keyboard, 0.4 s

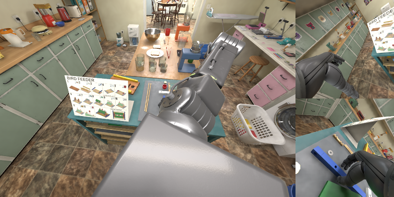R 123 639 407, 1 99 14, -99 -1 13, 26, tips 13 20 105, 20 58 106, 6 58 106, -8 34 56, -18 33 50. L -502 364 16, -18 97 18, 68 26 -68, 81, tips 13 10 103, 18 -89 104, 3 -90 105, -11 -90 102, -24 -88 86. Base. Head -60 52. Camera 676, 0 79 61, 100 0 0

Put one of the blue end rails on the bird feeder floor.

R> a1 f10
